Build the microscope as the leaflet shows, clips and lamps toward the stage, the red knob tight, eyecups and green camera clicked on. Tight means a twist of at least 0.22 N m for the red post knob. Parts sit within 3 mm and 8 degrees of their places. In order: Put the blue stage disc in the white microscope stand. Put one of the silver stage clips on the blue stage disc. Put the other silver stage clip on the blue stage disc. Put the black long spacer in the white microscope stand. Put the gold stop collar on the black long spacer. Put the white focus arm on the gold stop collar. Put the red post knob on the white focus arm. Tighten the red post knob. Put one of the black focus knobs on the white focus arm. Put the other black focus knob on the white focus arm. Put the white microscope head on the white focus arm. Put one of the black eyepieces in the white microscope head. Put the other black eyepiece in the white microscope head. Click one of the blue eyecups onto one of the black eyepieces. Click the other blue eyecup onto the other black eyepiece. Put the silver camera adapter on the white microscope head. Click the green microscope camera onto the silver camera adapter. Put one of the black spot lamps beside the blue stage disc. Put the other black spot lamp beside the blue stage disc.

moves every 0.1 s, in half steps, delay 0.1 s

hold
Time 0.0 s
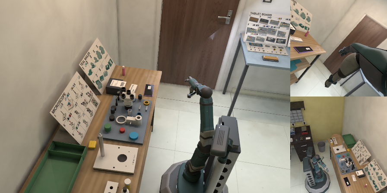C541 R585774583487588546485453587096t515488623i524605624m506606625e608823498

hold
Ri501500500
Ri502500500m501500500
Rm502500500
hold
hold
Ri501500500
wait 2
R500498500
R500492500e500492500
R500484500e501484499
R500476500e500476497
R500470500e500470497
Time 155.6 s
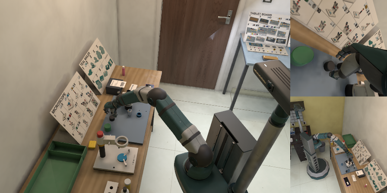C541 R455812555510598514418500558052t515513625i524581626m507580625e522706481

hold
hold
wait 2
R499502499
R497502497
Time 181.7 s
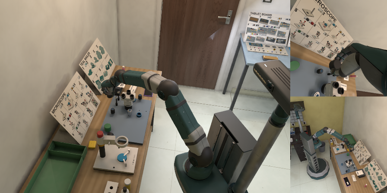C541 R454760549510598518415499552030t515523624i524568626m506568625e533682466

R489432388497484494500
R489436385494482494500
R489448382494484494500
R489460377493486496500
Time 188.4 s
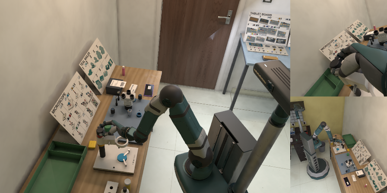C541 R449768479407532482481500598031t515522624i524569625m506569625e533672446

R500498500
R500486500
R500474500
R500474500
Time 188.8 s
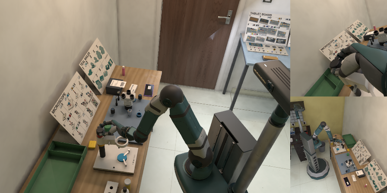C541 R449767479407532482481500598031t515522624i524568625m507569625e534672445

R500484500
R500492500
R500498500
hold
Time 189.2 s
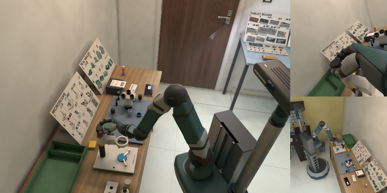C541 R449763479407532482481500598031t515522624i524568625m507569625e537670443

hold
R499476490526490481500
R500456480550478460500
R506458463562470451500t504527492i498486496
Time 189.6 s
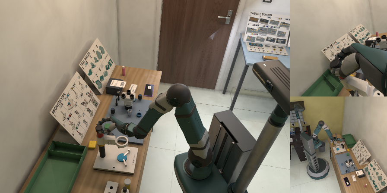C541 R449759477414548483472485595031t515522624i524568625m507569625e544666439

R506476449564462449500
R510502429564454449500
R515524413562448451500
R518550415562446454500
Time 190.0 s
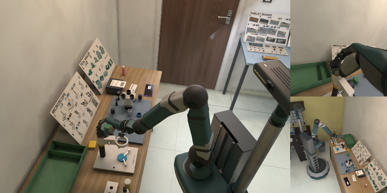C541 R452759466440579490440463571031t516522624i524568625m507569625e554662433

R517568428561444457500
R512576452557448458500
R510576476553452463500
R509570497547460468500
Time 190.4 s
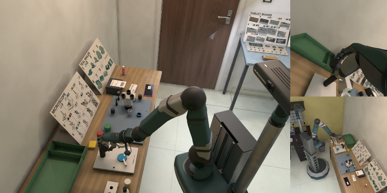C541 R457774455468594512409466523031t516522624i524568625m507569625e552662431

R507558513539468474500
R505534528523484483500
R504514538510500493500
R502504534
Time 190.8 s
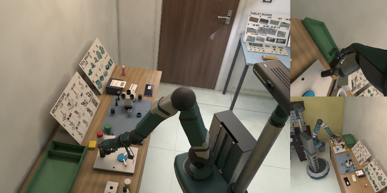C541 R459784459480593530402479498031t516522624i524568625m507569625e543665433

R501500524500506500500
R501500513
hold
hold
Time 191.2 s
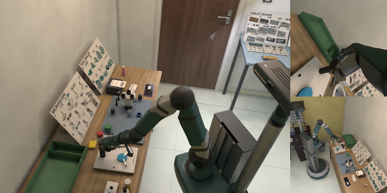C541 R459785464481593531402480501031t516522624i524568625m507569625e542666435

hold
R500498506504498499500
R501498510507496499500
hold
hold
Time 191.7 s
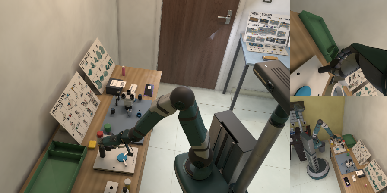C541 R459784465481592533402480499031t516522624i524568625m507569625e542666435

hold
R500500508500500497500
R500500514501500496500
R500500511501500496500
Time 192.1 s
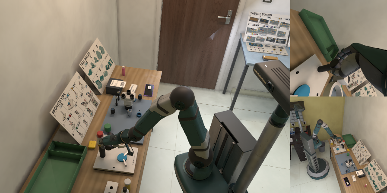C541 R459785466482592534402482499031t516522624i524568625m507569625e542666436

hold
hold
hold
R500500506
R500500508500502497500
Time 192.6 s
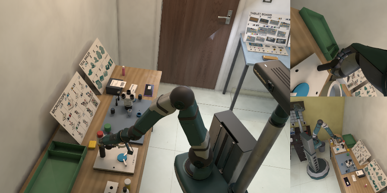C541 R459785467484592535401483499031t516522624i524568625m507568625e542666436

R498500507
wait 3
Rt501514497i499493498m499494498
Rt499500500i500499500m500499500
Rt500498500i500502500m500502500
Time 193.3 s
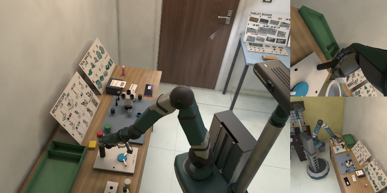C541 R459785468485593534401484500032t517522624i524569625m506569625e542666436

Rt500496500i500504500m500504500
Rt500492500i500511500m500510500
Rm500510500
Rt499497500i500506500m500506500
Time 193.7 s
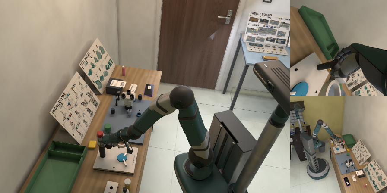C541 R459785468485593534401484500042t516517625i524574626m507574625e542666436

Ri500501500
hold
hold
R502500482500496500500
R504502455500490500500t500501500
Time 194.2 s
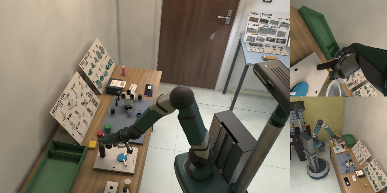C541 R459785468485593534401484499051t515514625i524579626m507580625e542666436

R516504451500490500500
R540510472500496500500
R544512496500502500500
R527506516500506500500
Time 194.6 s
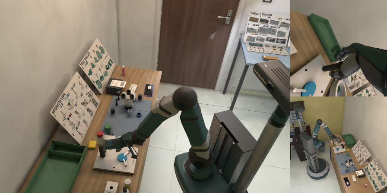C541 R465786461483593534401484495050t516514625i524579626m507580625e544665434

R510504521499506499500
R503502517499504499500
R501500510500502500500
hold
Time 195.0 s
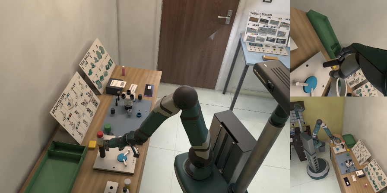C541 R467787464485593534401485498050t516514625i524579626m507580625e545665435

R500500503
hold
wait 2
R500500492500498500500
R502500482500496500500
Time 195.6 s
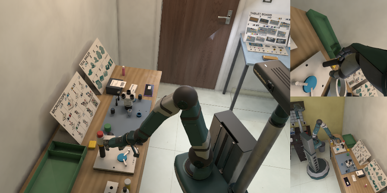C541 R467787464485593534401484498050t516514625i524579626m507579625e545665435

R502500482500496500500
R500500489
hold
R500500497
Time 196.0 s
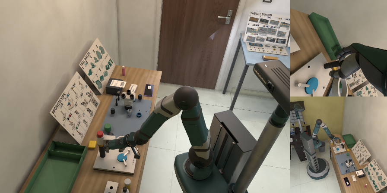C541 R468787461484593534401484496050t516514625i524579626m507579625e545665434

hold
R499500499500500500500
R499496499499500499500t500506500i500494500m500494500
R502472493493502493500t500512500i500488500m500488500
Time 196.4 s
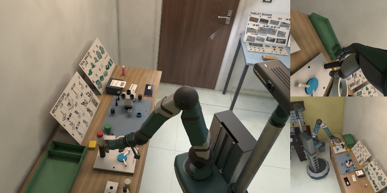C541 R468787461484593534401485496049t516515625i524579626m507579625e545664434

R506448489485508487500t500512500i500487500m500488500
R511434503476520484500t500511500i500487500m500488500
R514434526473530484500t500511500i500493500m500489500
R520452550473540490500t499504500i500493500m500495500
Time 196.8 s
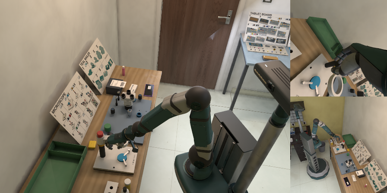C541 R470776460496597522400494508020t516528625i524563626m507564625e556661430

R527478565476548498500t499505500m500496500
R527508568480546505500t500503499i499496499m500498499
R526532564486540505500t501511497i499494498m499494498
R519542548489530503500t500502500i500499500m500499500
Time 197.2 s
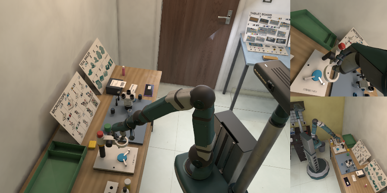C541 R475773472501600505409499540008t515535624i523557625m507558625e560661431

R512540533493518501500
R508530520497510500500
R506518509i500501500
R503510503
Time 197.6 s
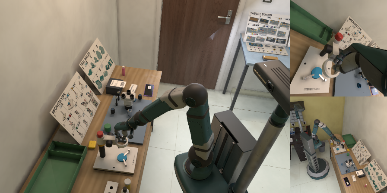C541 R477781478500600499414501552006t515536625i524557626m507558625e554662436

R501502501501500501500
hold
hold
R500520503
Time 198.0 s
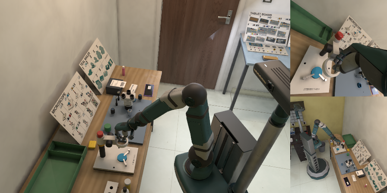C541 R477781478500600500414500552007t515536625i524557625m507558625e554662436

R500536500
R497530491500498500500
R499516482500496500500
R499506473500494500500
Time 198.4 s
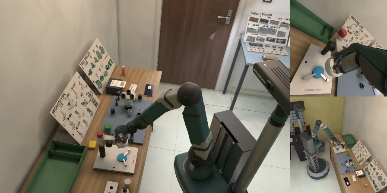C541 R477787477500600500414500551007t515536625i524558625m507558625e550664438

R495504472500492500500
R495502477
R495502480499496499500
hold
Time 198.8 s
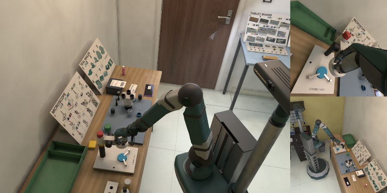C541 R477787472499600500412499547003t515538624i523556625m507557625e550664437

hold
R499504504t500498500
R500504508499502499500
R500504508
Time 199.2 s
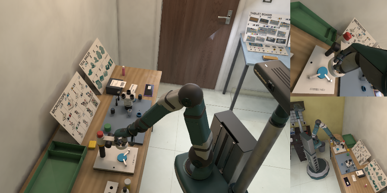C541 R477787472499600501412499547005t515536624i523557625m507557625e550663437

hold
hold
R497504500499500499500
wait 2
R497504494499498499500
R496504487499496499500
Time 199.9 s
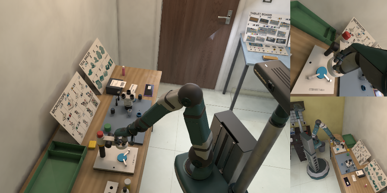C541 R477787473499600501412499548006t515536624i524557625m506557625e550663437

R496504487
R496504490
hold
hold
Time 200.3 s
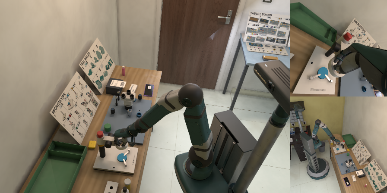C541 R477787471499600501412499547005t515537624i523556625m507557625e550663437

R498504507
R501504513500502497500
R501504510
R499504504
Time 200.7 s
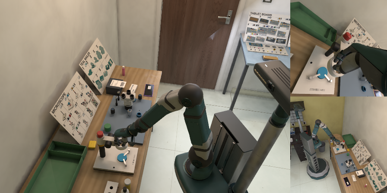C541 R477787472499600501412499547006t515536624i524557625m507557625e550663437

hold
hold
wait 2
R500504508497504497500
R501504518
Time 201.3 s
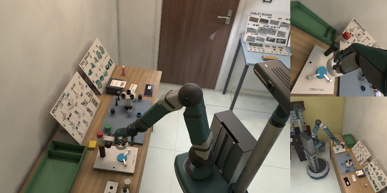C541 R477787473499600501412499547006t515536624i524557625m507557625e550663437

R501504518499504499500
R500504514
R503504509499502499500
R503506503
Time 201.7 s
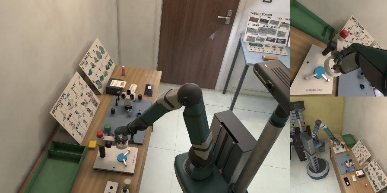C541 R477787476499600501413499550006t515536624i524557625m507557625e550664438

hold
hold
hold
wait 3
R499506490499498499500
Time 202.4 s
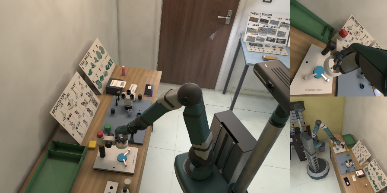C541 R477787477499600500414499551006t515536624i524557625m507557625e550664438

R497506480499496499500
R498506477499494499500
R496504479499494499500
R495504483
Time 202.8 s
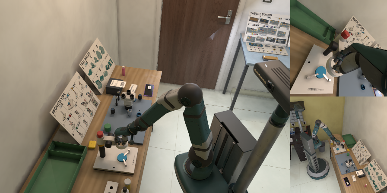C541 R477787474499600500413499549006t515536624i524557625m506558625e550664437

R495504486499496499500
hold
hold
R499504504499502499500
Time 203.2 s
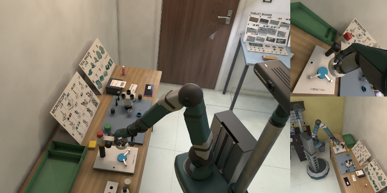C541 R477787471499600501411499546005t515537624i523556625m507557625e550663437

R500504508
R498504507
hold
R499504501
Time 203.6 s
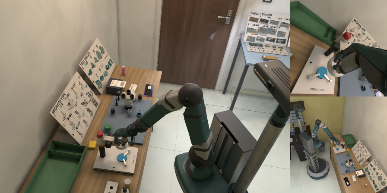C541 R477787472499600501412499547006t515536624i524557625m507557625e550663437

hold
hold
R499504499499500499500
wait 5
R499474501497502497500t500489500i500511500m500512500
R503444506494506497500t500477500i500521500m500523500
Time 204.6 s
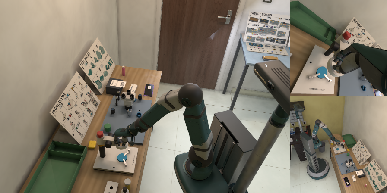C541 R477786473499600500412499548007t515536624i524558625m507558625e550663437

R517428523486522497500t500468500i500528501m500528501
R535430544476542493500i500524500m500521501
R553448572469558491500m500514500
R568468587468568490500i500506499
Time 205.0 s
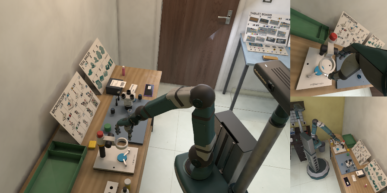C541 R482772479501599487425510566068t515504625i524588626m507588626e561661432

R579488590470566490500
R583504589478558491500i500501500
R577508582483548494500
R568504570489540497500
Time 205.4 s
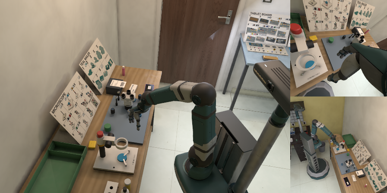C541 R497770496496594467463530588075t515502624i524592625m507592626e562661435

R557498556493530498500
R546494542496522499500
R532494530499514499500
R521494519
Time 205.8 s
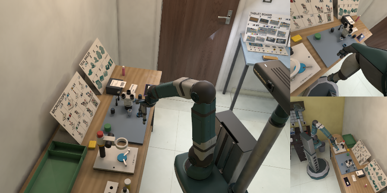C541 R507769506490592463483535592076t515502624i524592626m507592626e563661439

hold
R504500504
hold
R501500501500502500500
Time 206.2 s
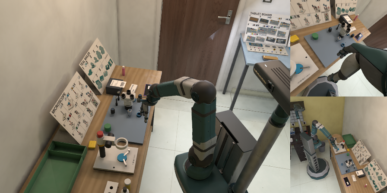C541 R509768507490593463484535592076t515502624i524592626m507592626e563661439

hold
hold
hold
B500500505
B500500515
